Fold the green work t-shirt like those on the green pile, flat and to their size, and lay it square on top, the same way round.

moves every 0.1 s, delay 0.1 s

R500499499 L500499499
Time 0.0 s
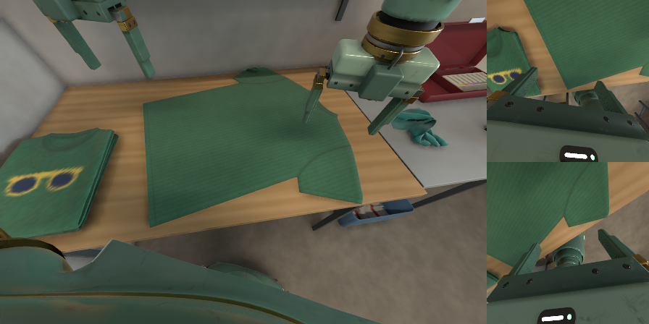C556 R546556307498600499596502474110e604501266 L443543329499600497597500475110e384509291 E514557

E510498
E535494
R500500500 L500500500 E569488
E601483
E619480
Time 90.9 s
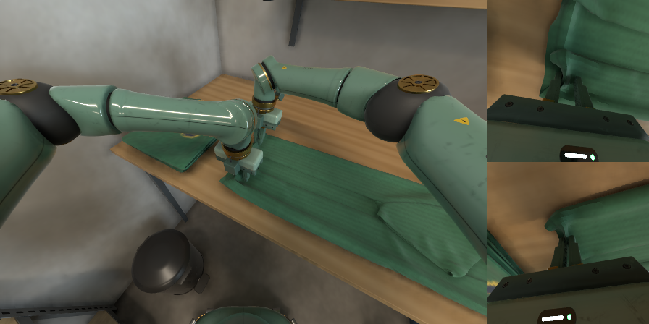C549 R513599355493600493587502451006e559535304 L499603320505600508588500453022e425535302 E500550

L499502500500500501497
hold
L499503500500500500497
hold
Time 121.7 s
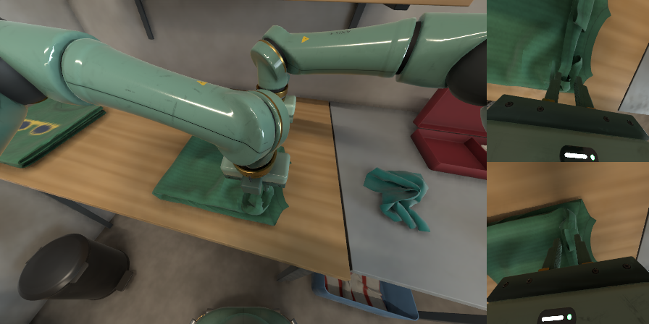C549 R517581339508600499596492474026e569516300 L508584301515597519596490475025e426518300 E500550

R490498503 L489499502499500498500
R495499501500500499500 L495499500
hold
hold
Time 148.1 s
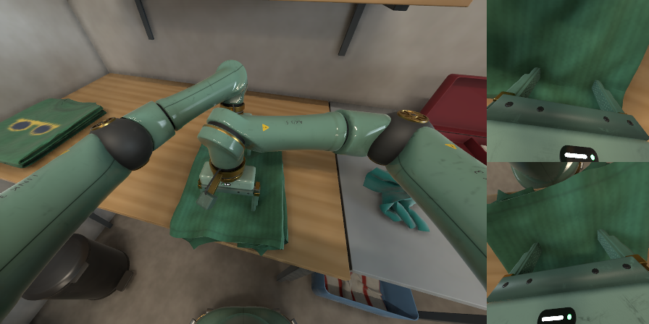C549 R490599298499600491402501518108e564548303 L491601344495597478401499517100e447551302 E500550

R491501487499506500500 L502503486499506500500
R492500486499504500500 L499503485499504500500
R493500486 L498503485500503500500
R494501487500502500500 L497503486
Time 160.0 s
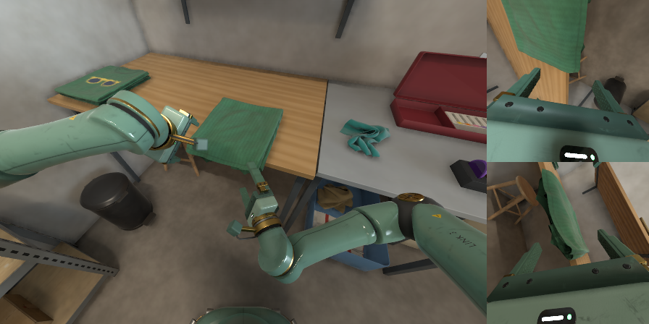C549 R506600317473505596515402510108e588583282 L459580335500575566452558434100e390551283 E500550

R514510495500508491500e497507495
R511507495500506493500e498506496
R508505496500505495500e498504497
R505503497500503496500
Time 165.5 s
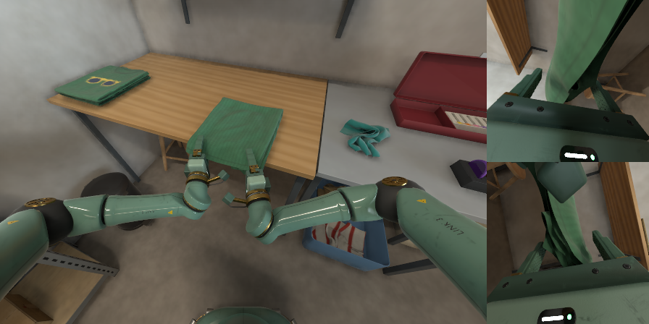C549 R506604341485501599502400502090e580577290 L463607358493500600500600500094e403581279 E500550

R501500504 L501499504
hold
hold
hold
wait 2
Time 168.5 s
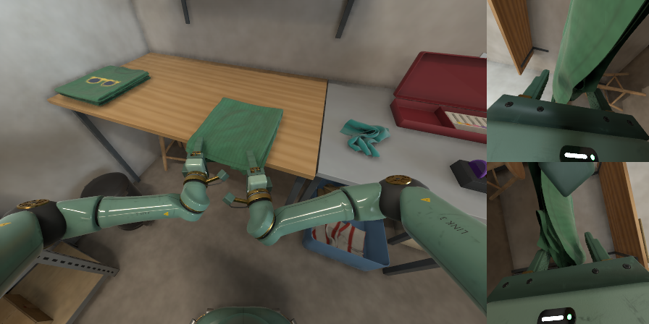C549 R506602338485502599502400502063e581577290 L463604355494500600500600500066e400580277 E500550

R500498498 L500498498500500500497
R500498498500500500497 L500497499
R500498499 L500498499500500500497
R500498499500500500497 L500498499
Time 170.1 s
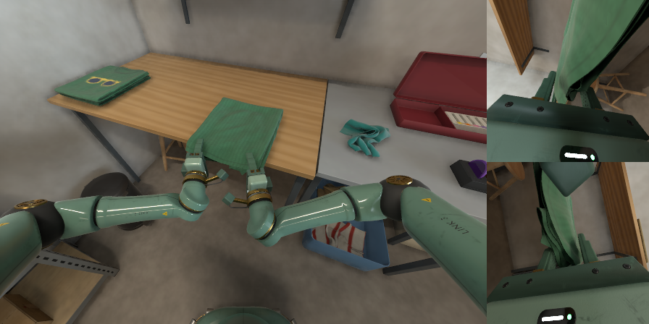C549 R506601337485501599502400502039e581577289 L463603354494500600500600500042e400580277 E500550

L500499499501500500497
R500499499500500500497 L500500500
L500500500500500500497
R500500499500500500497
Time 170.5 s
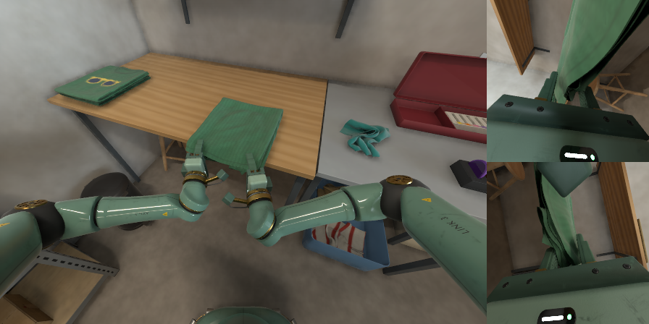C549 R506601337485502599502400502033e581577289 L463603354494500600500600500036e400580277 E500550

L500499499500500500497
R500500500500500500497
L500499500500500500497
R500499500500500500497 L500499500e500497503
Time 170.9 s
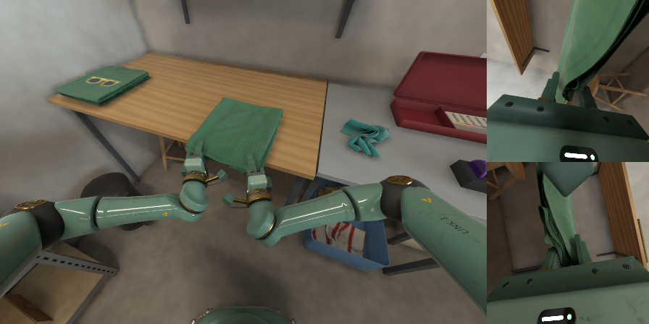C549 R506601337485502599502400502027e581577289 L463603354494500600500600500030e400580277 E500550

L500499500500500500497
R501499499500500500497
L500500499500500500497
R500499499500500500497
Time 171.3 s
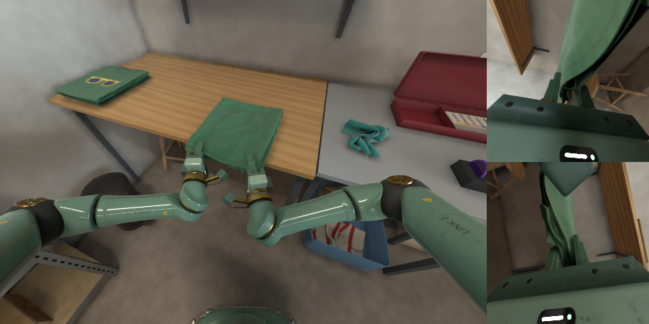C549 R506601337485502599502400502021e581577289 L463602354494500600500600500024e400579278 E500550

L500499499500500500497
R500500500500500500497
L500499500500500500497
R500499500500500500497
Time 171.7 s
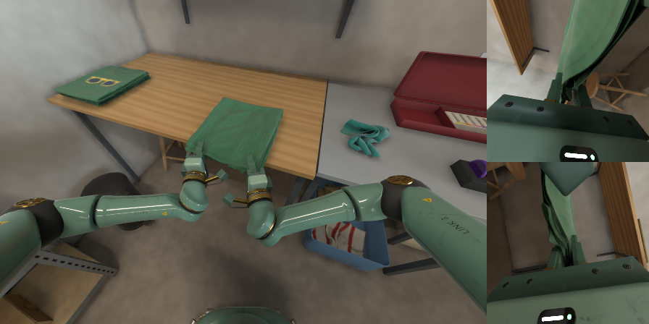C549 R506601337485502599502400502015e581577289 L463602354494500600500600500018e400579278 E500550

L500500500500500500497
R500499499501500500497
L500499499500500500497
R500500499500500500497
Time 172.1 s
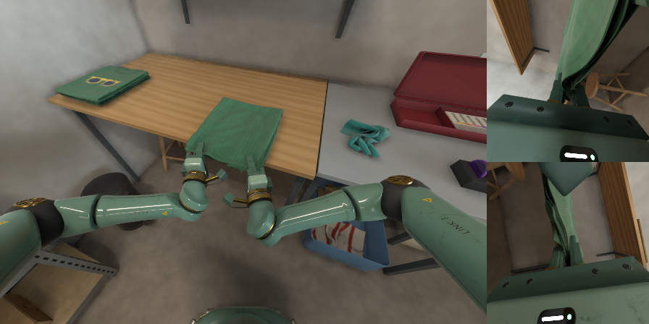C549 R506601337485501599502400501009e581577289 L463602354494500600500600500013e400579278 E500550

L500499499500500500497
hold
L500500500500500500497
hold
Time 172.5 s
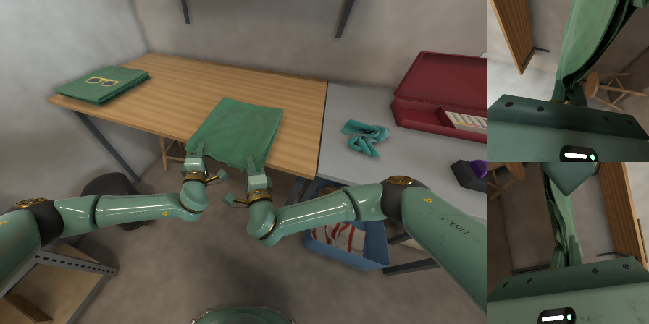C549 R506601337485502599502400502007e581577289 L463602354494500600500600500008e400579278 E500550

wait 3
R500499500500500500497 L500499499500500500497
R500499500500500500504 L500499499500500500504
L500500499500500500504
hold
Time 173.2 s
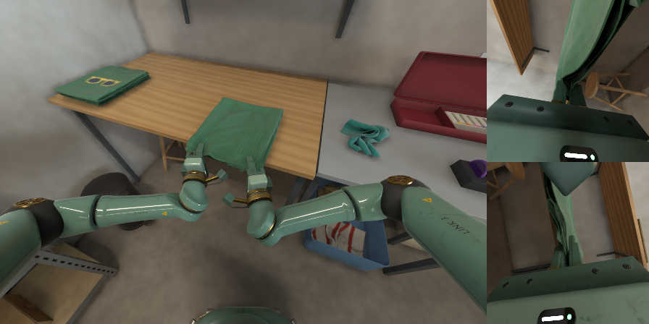C549 R506601337485502599502400502007e581577289 L463603354494500600500600500007e400579278 E500550

hold
L500499500
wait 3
R500499499 L500498499
R500497499499500500500 L500497499499500500500
R500495500498500501500 L500495500498500501500
R500493500498500501500 L500493500498500501500
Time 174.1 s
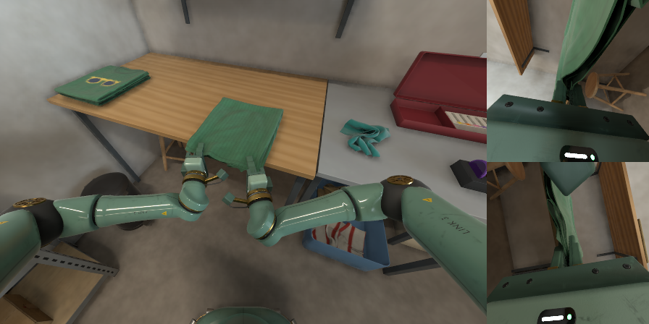C549 R506600337485503599502400503007e582576290 L463602354494501600500600499007e399579278 E500550

R500492500497500501500 L500491500497500501500
R500490499497500501500 L500490500496500501500
R500487500496500502500 L500488501496500502500
R500485500495500502500e503491504 L500486501495500502500
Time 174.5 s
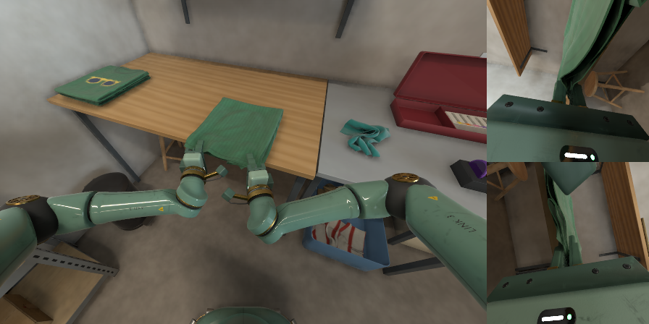C549 R506597337485507599504400508007e583575290 L463599354494506600498600494007e398577279 E500550

R500485500494500502500e504489504 L500484502494500502500
R501484501494500503500e504490504 L501484502493500503500
R501483502493500503500 L502483502493500503500
R502482503493500503500 L502482503493500503500
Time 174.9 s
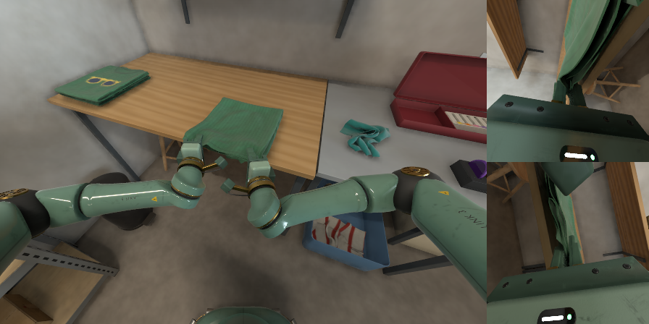C549 R506590338484515598508402516007e585570292 L463592355493514599494599485007e397572281 E500550

R501481504493500503500 L501481503493500502500e500485508
R502481504493500502500 L502481503493500502500
R502480504493500502500 L502480504493500503500
R502479504492500503500 L502480505492500503500
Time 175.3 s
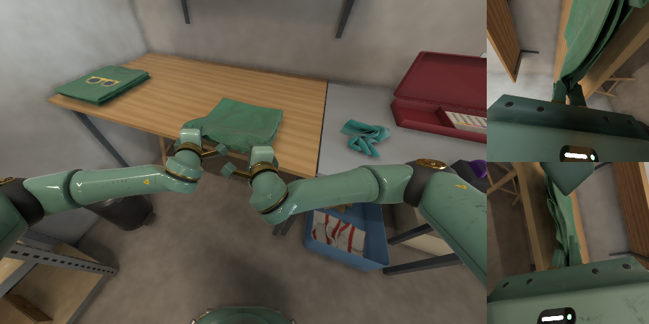C549 R507583340483524596511404526007e587565293 L464585357493524597491596475007e398567284 E500550

R502479504492500503500 L502480505492500503500
R502479505493500503500e503483505 L502479504493500503500
R502480505494500503500 L502479504493500503500
R502479505494500503500 L502479504493500502500
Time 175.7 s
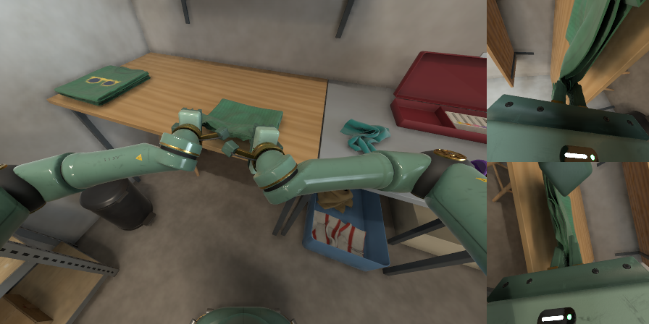C549 R508574342482534592515408536007e589559295 L465576359492534594486593465007e399561288 E500550

R502479505493500502500 L502479505494500502500
R502478505493500502500 L502478505494499502500e507482509
R503478505494500502500 L502478505494499502500
R503478505494500502500 L502478505493500503500
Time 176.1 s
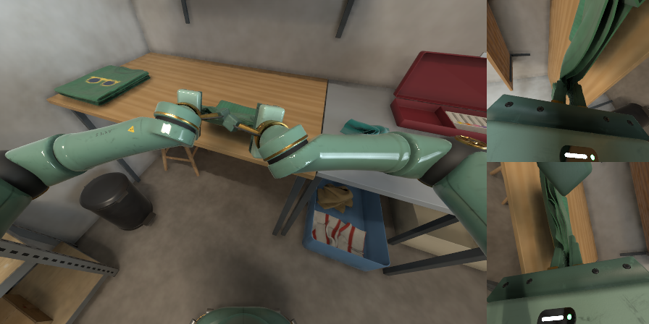C549 R508566345481542589518412545007e590553296 L465568361490542590484589457007e402555291 E500550

R503479505494500503500 L502478506493500503500
R502478506494500503500 L502478507494500502500
R502478505494500502500 L502478506494500502500
R502479505494500502500 L502478505494500502500
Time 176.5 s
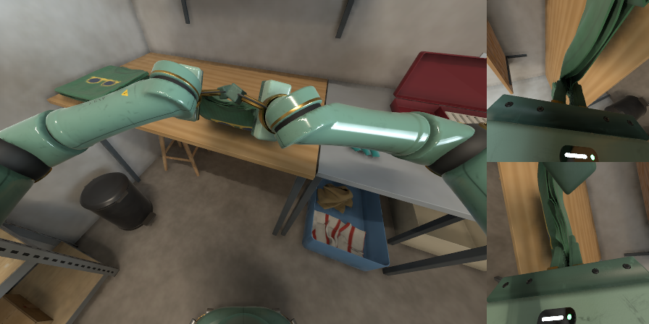C549 R509557347479549585521417552007e590547297 L466559364489550586481584449007e406548295 E500550

R502479505494500502500 L502479504494500502500
R503480505494500503500 L502480503494500502500
R503479504495500502500 L501479504495500502500
R503480504496500501500 L501480505496500502500
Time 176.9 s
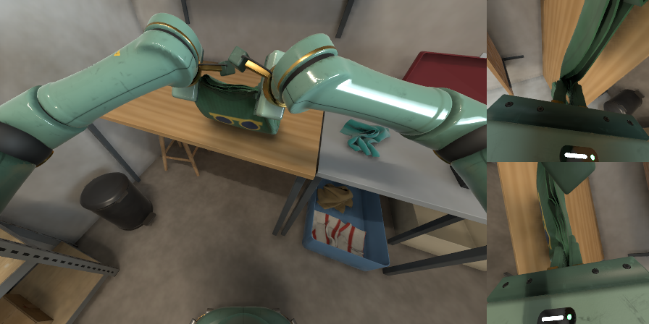C549 R511549350478555580523423559007e591541297 L467551366487557581479578442007e410541297 E500550

R502480504497500501500 L501481505497500501500
R501481504497500502500 L501481505498500501500
R501481504497500502500 L501481504497500501500
R501482504497500501500 L502482504497500502500
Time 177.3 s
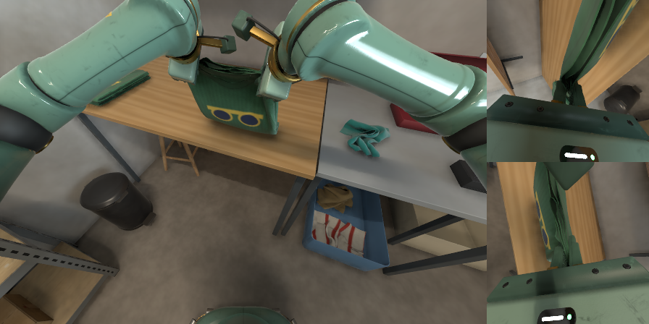C549 R511541352476558578525426563007e590535298 L468543368486560579477575439007e414536299 E500550

R502482504497500501500 L501482504497500502500
R501482503497500501500 L501482503497500501500
R501482502497500501500 L501482502497500501500
R501482502497500501500 L501482501497500501500
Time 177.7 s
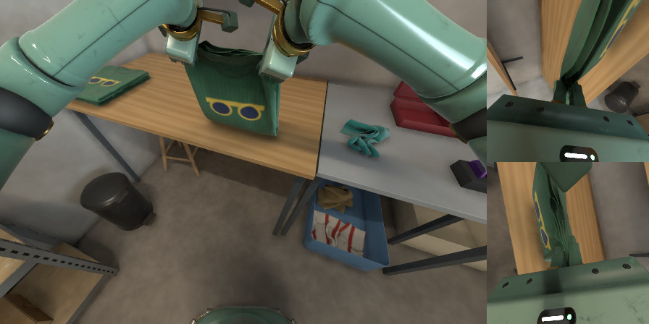C549 R512534354476561575526429566006e588530298 L468536370485564576476572435007e417530300 E500550

R501482501497500501500 L500482501498500501500
R499482500498500501500 L499482500498500501500
R498483499498500501500 L498483499498500501500
R497483498498500501500 L497482498
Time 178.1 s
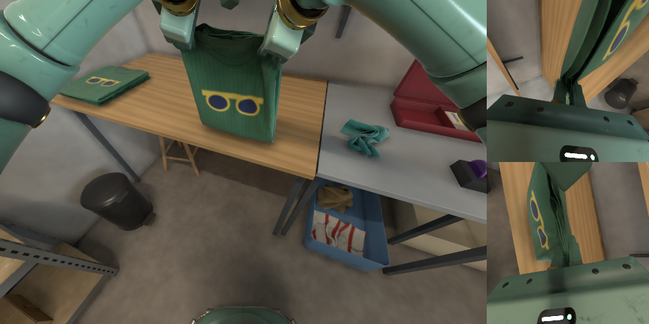C549 R512527355475564573526432569006e587526298 L468529370484566573475569432007e420525300 E500550

R496483498498500501500 L495482498499500501500
R495483498 L494483498
R494484498499500501500 L494484498499500500500
R493485498498501501500 L493485497499500500500
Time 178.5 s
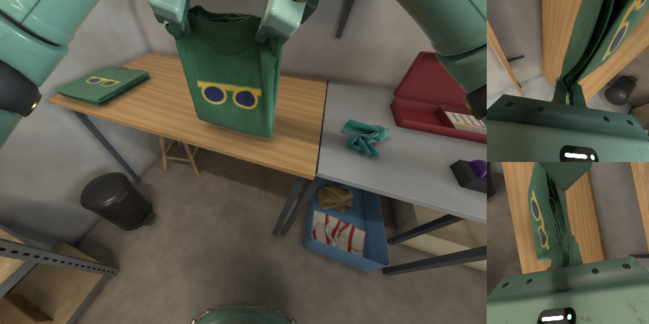C549 R510520354474565571527434570006e584521298 L466522370484567573474568432007e421521299 E500550

R493487497 L493487497499501501500
R492488496499502500500 L492489497499502501500
R491489494499504500500 L491489495499504500500
R488490491499506501500 L490490494499506500500
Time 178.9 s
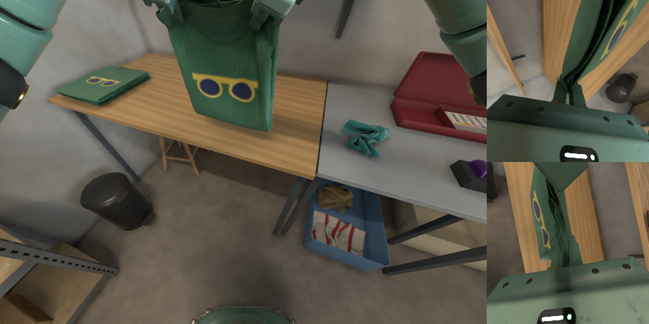C549 R507515353475567570529436571006e579515298 L463517369485568572472567431007e419518298 E500550

R486491487500507500500 L488490492500507500500
R483492483500508500500 L486491490500507500500
R480491479499508500500 L485492488500507500500
R477491476499507500500 L484492486500508500500
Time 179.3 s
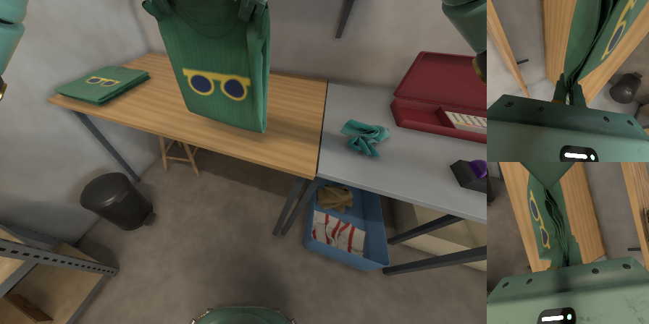C549 R500512348482567572537436568006e572507296 L458514366492568573466567434007e411519296 E500550

R475492473499507500500 L482493484500508500500
R473494471500507501500 L480493483499507500500
R473495472500507501500 L481495484499506501500
R476495474499506500500 L483495486500506501500
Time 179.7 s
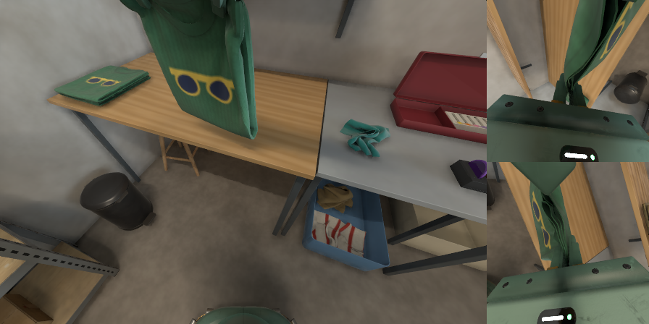C549 R490509337489567573544437564006e561497292 L450511360500568573459567438007e402520291 E500550

R479496477499505500500 L485497488500505500500
R483498481500504500500 L487498489499504500500
R487499485500503500500 L490499491499503500500
R491499489 L493499494500503500500
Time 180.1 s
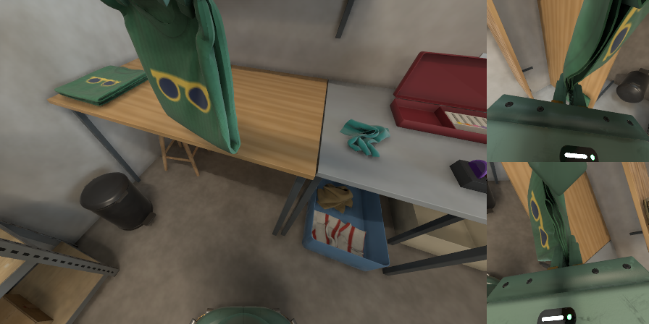C549 R481508328495567574548437561006e553491287 L444510355505568573455567441007e396522288 E500550

R495499494500501501500
L499499498
hold
hold
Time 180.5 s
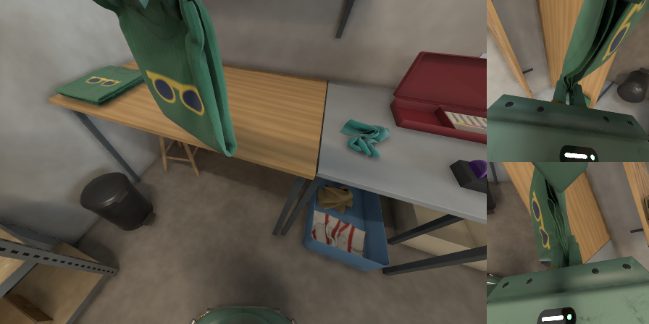C549 R479508326496568574549437561006e551490286 L443510354506568573454567442007e395522287 E500550

hold
hold
hold
hold
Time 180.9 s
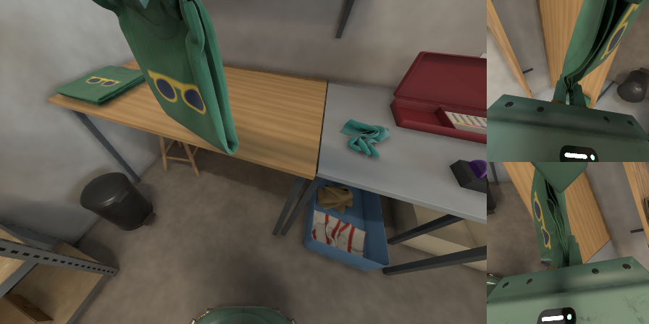C549 R479508326495568573549437561006e551490287 L443510354506568573454567442007e395522287 E500550

hold
hold
hold
hold
